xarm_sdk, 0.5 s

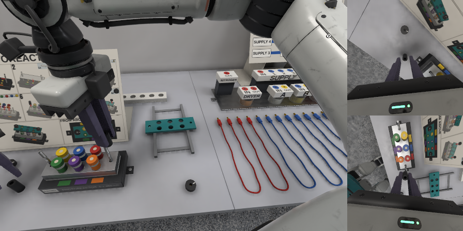R 425 6 165, 0 -1 -100, 79 -61 0, 19. L 494 265 62, 0 0 -100, 50 -87 0, 32. Base. Head -25 43. Camera 146 -35 448, 67 -31 -68, -42 -91 0
right.set_servo_cartesian([424.9, 5.8, 165.1, -180.0, 0.4, 52.1])
right.set_gripper_position(124)
left.set_servo_cartesian([494.0, 265.5, 61.7, 179.9, 0.1, 29.9])
left.set_gripper_position(210)
base.move(0.0, 0.0, 0.0)
head.move(-24.9, 42.6)

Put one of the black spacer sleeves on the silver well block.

right.set_servo_cartesian([427.6, 7.4, 158.1, -180.2, -0.1, 54.9])
right.set_gripper_position(3)
left.set_servo_cartesian([493.8, 265.2, 62.0, 179.9, 0.2, 29.9])
